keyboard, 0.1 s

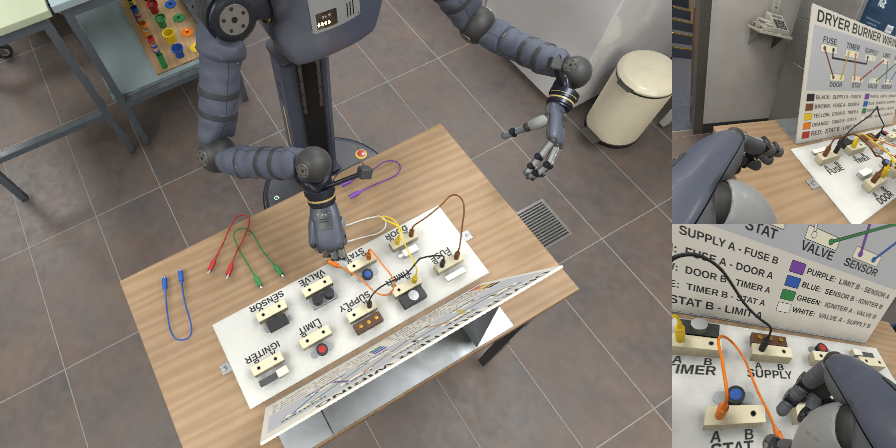R -27 1047 480, 20 98 2, 1 2 -100, 10, tips 15 29 125, 15 64 125, 6 44 74, -10 40 66, -21 39 59. L 380 991 690, -76 59 -27, -27 9 96, 96, tips 15 12 123, 21 -106 124, 4 -106 125, -13 -107 122, -28 -104 102. Camera 1131, -4 89 46, 100 4 0

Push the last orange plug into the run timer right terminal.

R> a3 f1 s1 e1 j4
